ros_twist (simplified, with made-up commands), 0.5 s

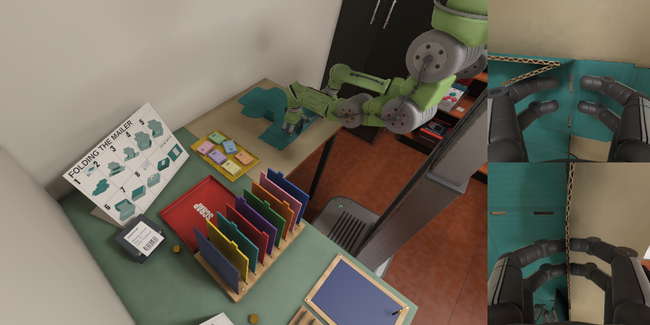R 455 -154 819, 17 1 -99, -99 0 -17, 0, tips 18 -8 130, 18 6 131, -18 6 130, -18 -8 131. L 502 18 800, 0 -20 -98, 0 98 -20, 24, tips 19 20 131, 18 -20 130, -18 -21 131, -18 20 131. Base. Camera 62 930 1680, 42 -50 -76, -76 -64 0

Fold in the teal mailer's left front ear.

right_twist: {linear: {x: 0.000, y: 0.000, z: 0.000}, angular: {x: 0.00, y: 0.00, z: 0.00}}
right_gripper: {position: 0.000}
right_thumb: {thumb_x: 0.000, thumb_y: 0.000, thumb_z: 0.000}
right_index: {index_x: 0.000, index_y: 0.000, index_z: 0.000}
right_middle: {middle_x: 0.000, middle_y: 0.000, middle_z: 0.000}
right_ring: {ring_x: 0.000, ring_y: 0.000, ring_z: 0.000}
left_twist: {linear: {x: 0.016, y: 0.096, z: 0.001}, angular: {x: 0.00, y: -0.08, z: 0.02}}
left_gripper: {position: 0.024}
left_thumb: {thumb_x: 0.000, thumb_y: 0.000, thumb_z: 0.000}
left_index: {index_x: 0.000, index_y: 0.000, index_z: 0.000}
left_middle: {middle_x: 0.000, middle_y: 0.000, middle_z: 0.000}
left_ring: {ring_x: 0.000, ring_y: 0.000, ring_z: 0.000}
cmd_vel: {linear: {x: 0.000, y: 0.000}, angular: {z: 0.000}}
